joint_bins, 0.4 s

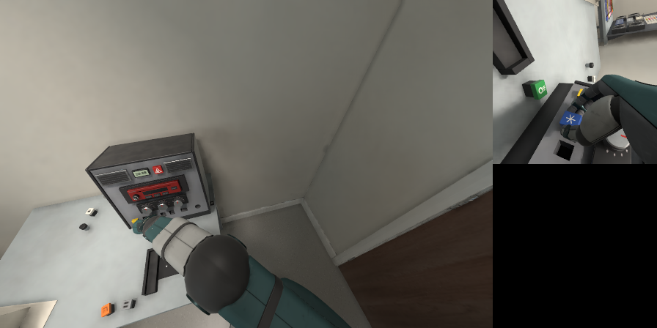R joints -101 53 81 -3 -54, -56 717 95, 41 45 -79, -78 63 -5, 18, tips 14 31 124, 21 64 125, 4 64 124. Torso joints 600. Base. Head 42 48. Camera -2 226 790, 50 45 -74, 67 -74 0

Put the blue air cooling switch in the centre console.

129 132 113 148 137 9 129 128 127 129 129 129 127 128 128 128 128 128 128 128 128
